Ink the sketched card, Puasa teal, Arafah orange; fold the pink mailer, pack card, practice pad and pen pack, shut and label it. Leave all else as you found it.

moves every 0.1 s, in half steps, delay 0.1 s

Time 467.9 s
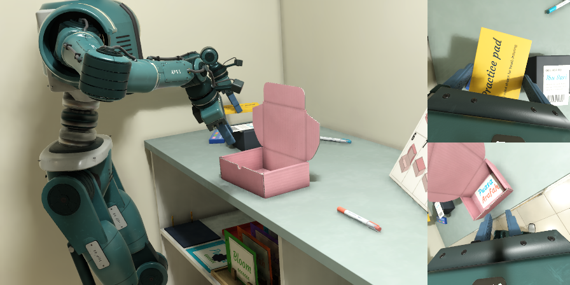C515 R500596608537583541509541409030e443540520 L507613774540592502506500400104e410578766

L476500399500530500500
L476498399500532500500
L476498402499534501500
L474500406499534501500
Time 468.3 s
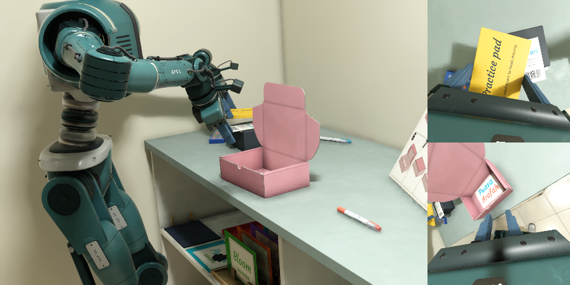C515 R499596608537583541509541409030e443540520 L502612752540591493482500402104e406579765

L472500410500532500500
L472500413500534500500
L475500419497534500500
L478500422497534500500
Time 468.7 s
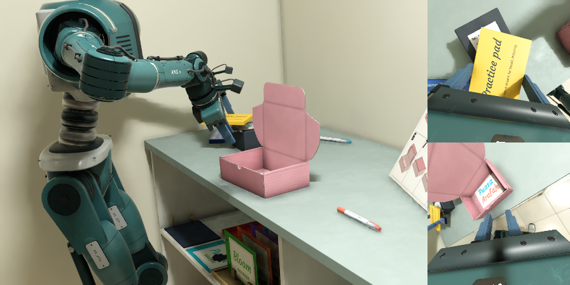C515 R499596608537583541509541409030e443540520 L496613732536592483457500410104e405579765

L475500424500532500500
L474500426500532500500
L475500424500534500500e517512492
L476502423500534500500
